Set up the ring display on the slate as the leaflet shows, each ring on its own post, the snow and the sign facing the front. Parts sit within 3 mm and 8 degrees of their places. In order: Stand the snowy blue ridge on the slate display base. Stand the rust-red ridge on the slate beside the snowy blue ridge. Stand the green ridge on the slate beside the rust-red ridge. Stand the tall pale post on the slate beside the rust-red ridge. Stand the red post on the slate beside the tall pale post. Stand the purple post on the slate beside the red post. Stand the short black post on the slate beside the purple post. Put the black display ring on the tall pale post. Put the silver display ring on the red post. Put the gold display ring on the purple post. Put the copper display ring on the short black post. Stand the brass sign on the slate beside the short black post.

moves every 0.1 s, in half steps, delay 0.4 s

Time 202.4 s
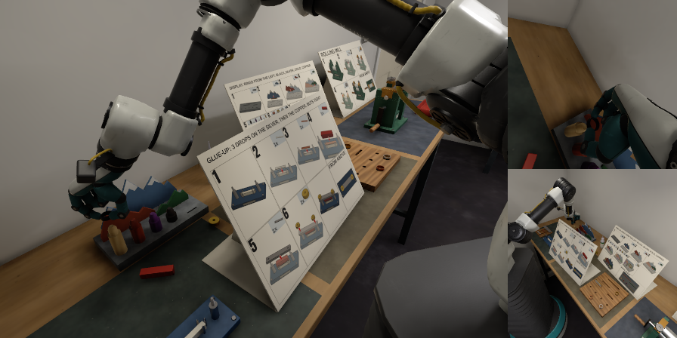C531 R425591353502600502401502511010t517526606i518560608m506544567r490542559l478540554e506488372

hold
hold
hold
hold
R502494498
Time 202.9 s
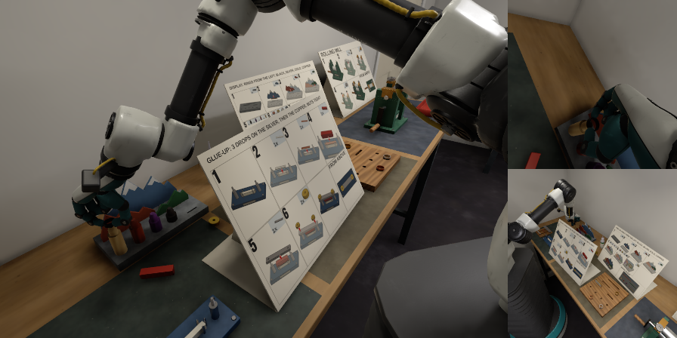C531 R425593353502600501401502510011t517526607i518560608m506545566r490542558l478541553e505490372

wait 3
R502502498
R502510498
R502514498
R502512498
R502510498
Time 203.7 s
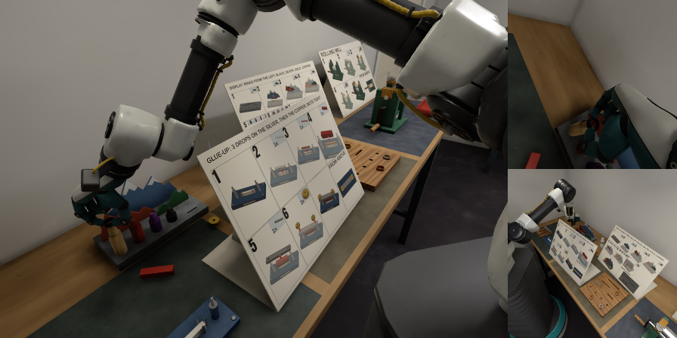C531 R425593353502600501401502510011t517526607i518560608m506545566r490542558l478541553e505490372

R502510498
R502508498
R502506498
R502504498
hold
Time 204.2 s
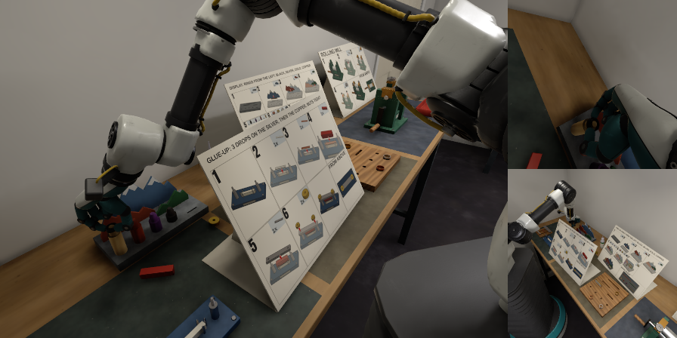C531 R425597353502600501401502511011t517526607i518560608m506545566r490542558l478541553e504492372

R502498498
hold
hold
hold
Rt500501500i500497499
Rt499500500i500499500
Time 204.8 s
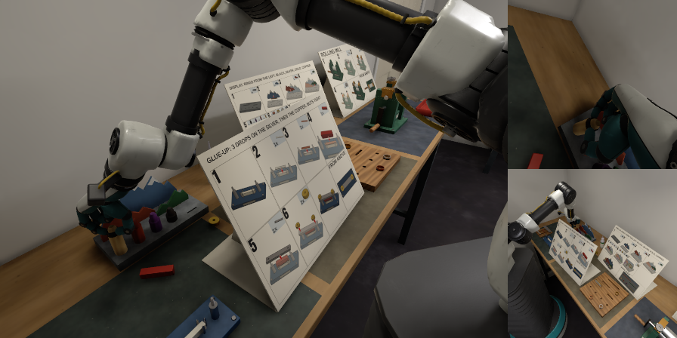C531 R425599353502600501401502510011t517526607i518560608m506545566r490542558l478541553e503493371

Rt500498500i500502500
Rt500495500i500505500
Rt500494501i499510499m500500502r500500502l500500501
Rt500498500i499508499m500499505l500500503
Rt500503499i499504499m500500505l501498505
Rm500499505r500500502
